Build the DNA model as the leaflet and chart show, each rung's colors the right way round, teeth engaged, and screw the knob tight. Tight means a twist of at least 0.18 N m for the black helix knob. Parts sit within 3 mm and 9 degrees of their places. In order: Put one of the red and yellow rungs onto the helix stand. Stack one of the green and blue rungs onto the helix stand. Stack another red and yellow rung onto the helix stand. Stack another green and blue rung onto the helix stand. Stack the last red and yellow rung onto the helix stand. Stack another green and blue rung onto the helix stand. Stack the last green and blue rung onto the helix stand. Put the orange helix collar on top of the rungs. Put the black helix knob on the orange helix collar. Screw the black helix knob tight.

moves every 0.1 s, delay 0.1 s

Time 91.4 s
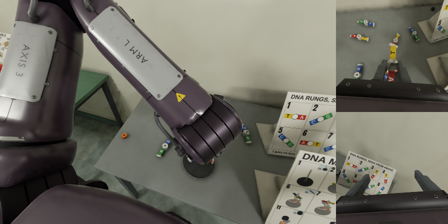C547 R700541263507520598590456502110e614533170 L536597316535576554584499446027e463504315 E526547

hold
L499500499
hold
L499501499
L498502499
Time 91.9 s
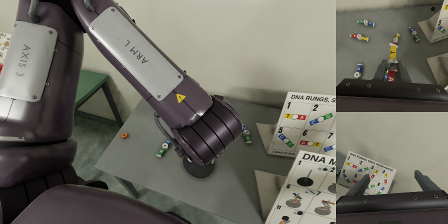C547 R700541262507520598590456502110e614533169 L536598315535577554584499446027e463504315 E526547

L498504499
L499505500
L499505500
L499505499
